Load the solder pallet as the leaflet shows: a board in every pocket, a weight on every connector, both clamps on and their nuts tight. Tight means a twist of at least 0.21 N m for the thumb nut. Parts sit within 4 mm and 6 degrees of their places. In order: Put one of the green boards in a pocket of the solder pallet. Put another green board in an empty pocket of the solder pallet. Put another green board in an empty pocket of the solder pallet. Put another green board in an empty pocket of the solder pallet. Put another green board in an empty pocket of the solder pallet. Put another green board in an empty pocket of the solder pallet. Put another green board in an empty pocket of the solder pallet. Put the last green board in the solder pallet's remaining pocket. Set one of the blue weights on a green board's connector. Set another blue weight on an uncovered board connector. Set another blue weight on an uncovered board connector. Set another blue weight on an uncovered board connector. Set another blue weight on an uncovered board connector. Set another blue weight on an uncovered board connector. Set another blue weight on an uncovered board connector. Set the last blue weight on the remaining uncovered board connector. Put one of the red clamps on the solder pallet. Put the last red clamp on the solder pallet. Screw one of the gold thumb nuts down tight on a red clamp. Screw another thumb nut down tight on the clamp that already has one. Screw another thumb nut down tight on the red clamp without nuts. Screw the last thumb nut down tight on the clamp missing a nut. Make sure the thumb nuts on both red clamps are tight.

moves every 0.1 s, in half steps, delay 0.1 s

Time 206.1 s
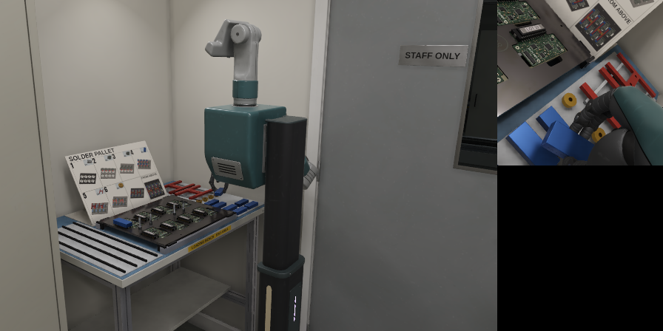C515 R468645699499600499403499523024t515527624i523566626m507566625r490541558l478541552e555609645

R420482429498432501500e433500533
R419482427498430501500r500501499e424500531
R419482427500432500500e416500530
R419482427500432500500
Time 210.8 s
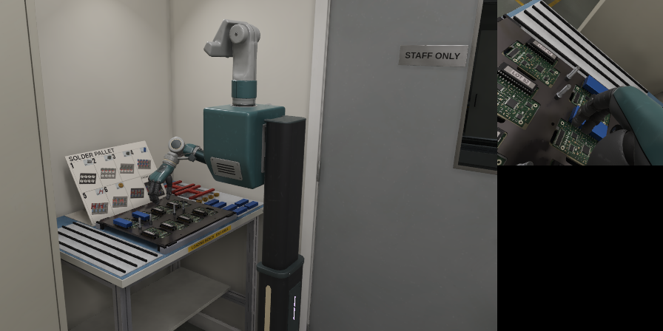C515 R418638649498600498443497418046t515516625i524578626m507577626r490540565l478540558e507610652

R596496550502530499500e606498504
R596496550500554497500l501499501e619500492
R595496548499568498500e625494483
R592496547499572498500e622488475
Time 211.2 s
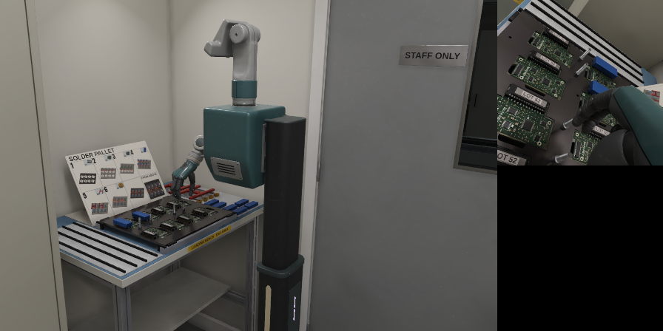C515 R439637661498600498426497433046t515516625i524578626m507577626r490540566l478539559e530610653

R591496549499574498500e612486465
R589496550500574497500e603490454
R591498549500574497500e588496445
R590502547500572497500e573504436
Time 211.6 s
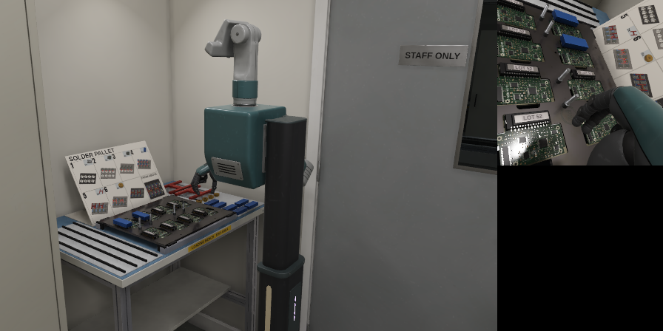C515 R459637673498600498402497482046t515516625i524578626m507577626r490540566l479539560e555608646

R583516544502568499500
R571534538502564499500
R554556528500560497500
R537570518500552497500
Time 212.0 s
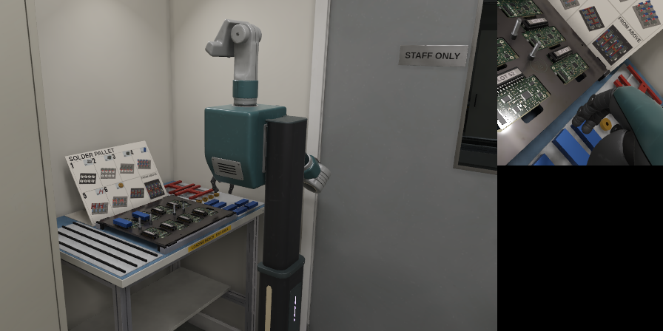C515 R477640683497600499406498534046t515516625i524578626m507577626r490540566l479539560e567610631

R517564507500532497500
R504546499502514499500
R499524498
hold
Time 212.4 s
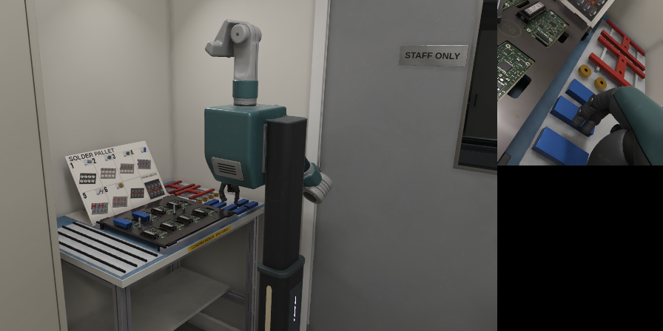C515 R482653686498600499418499557046t515516625i524578626m507577626r490540566l479539560e567616621

hold
hold
hold
R498516497t500503500i500496500m500496500
R498530497t500506500i500494500m500494500
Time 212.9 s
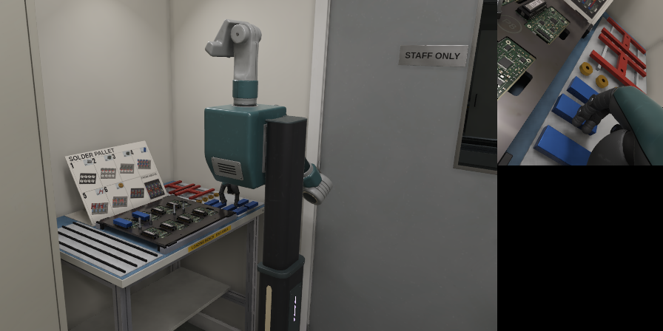C515 R482654686498600499418499557046t515516625i524578626m507577626r490540566l479539560e566616621

R499528496i500494500m500494500
R500516497500500500500t500505500i500494500m500494500
Rt500505500i500494500m500494500
Rt500505500i500493500m500494500
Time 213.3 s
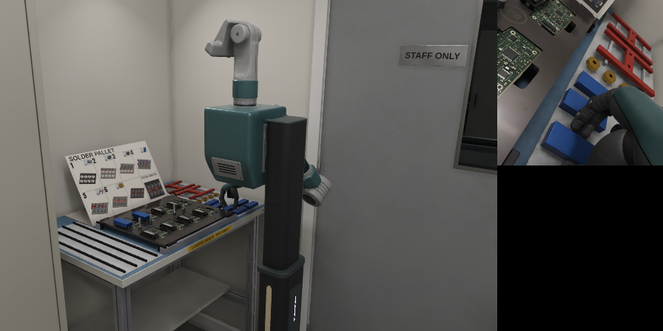C515 R482659685498600499418499557034t515522625i524571626m507570626r490540566l479539560e566618619

R499500498t500505500i500493500m500494500
Rt500501499i500498499m500498499
R500500497t500508498i499496499m500496498r500500499l500501499
Rt501516496i499494498m499494497r500500497l500500497
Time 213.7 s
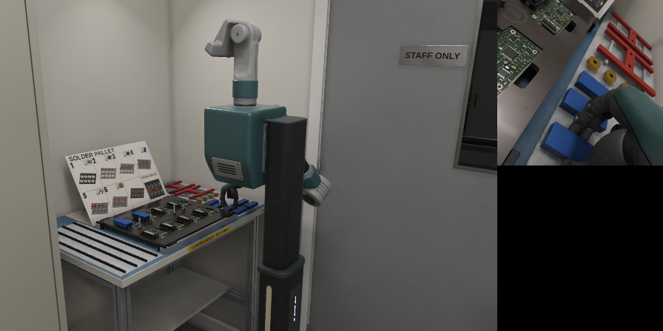C515 R482660686498600499418499557027t515524625i524565626m507565626r490540566l479539560e566618619

Rt502520495i499492498m499492497l501500497
Rr500500497l501500497
R499490498i499491497m500491497r500500497l501501497
R498480497
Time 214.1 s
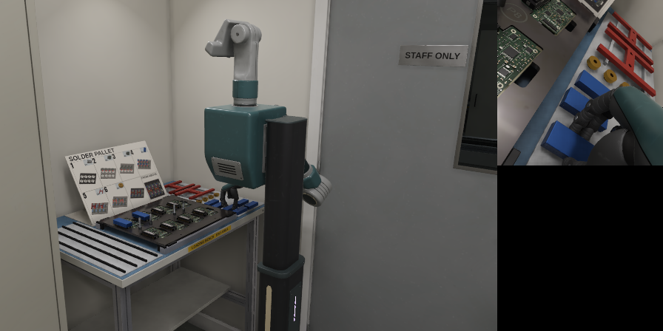C515 R482660685498600499418499557024t515526624i524565626m506565625r491540562l479539556e566618619

R491464494500496500500r499500497l500500498
R478454489500490500500r499500497l500500498
R452452480500476500500
R426456472500462500500r500501498l500501498e471490560
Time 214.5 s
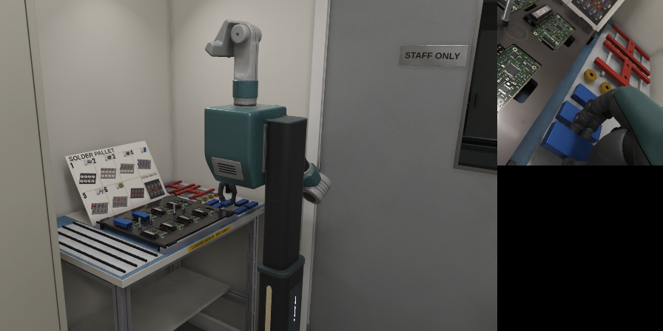C515 R478652684498600499415499552024t515526624i524565625m507565626r490540559l479540553e566616622

R411462465500450500500e456488570
R406468461500444500500e447486574
R405472462500442500500r500501499l500501499e436486572
R405472462498442501500e424490566
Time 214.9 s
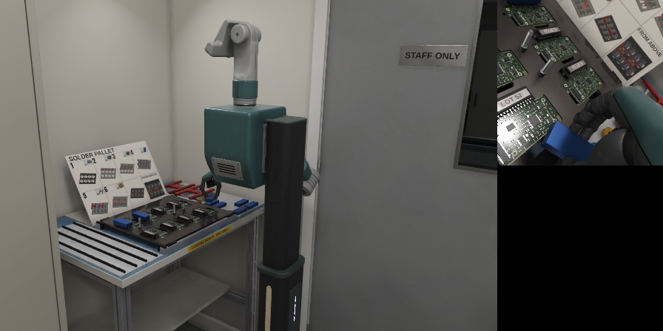C515 R459644677499600499401499517024t515526624i524565625m507565626r490541557l479541552e557614637

R405470459498440501500e413492557
R405472459498440501500r500501499e401494548
R403472460500442503500e393494539
R405472459500442503500e385492532
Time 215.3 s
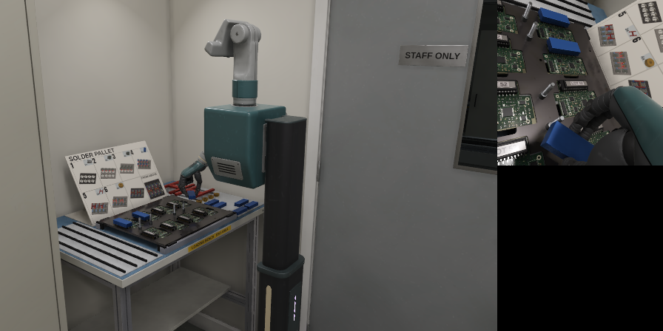C515 R439638668499600498404499472024t515526624i524565625m507565626r490542556l478541551e538612649

R408474460501442502500e381488523
R412480462500446500500
R423496467500452500500
R436516472501458502500
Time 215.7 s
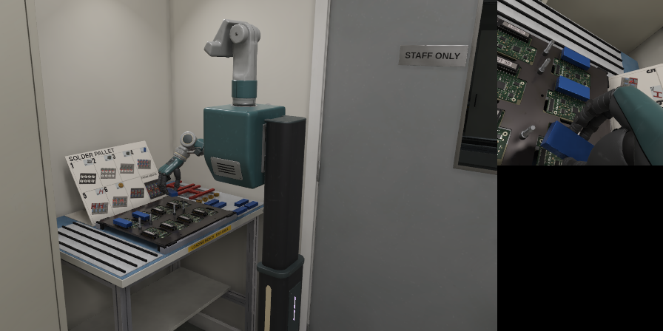C515 R419633660499600499424499435024t515526624i524565625m507565626r490542556l478541551e513609654

R452540477501464502500
R467558484500470500500
R483554490500482500500
R494536495
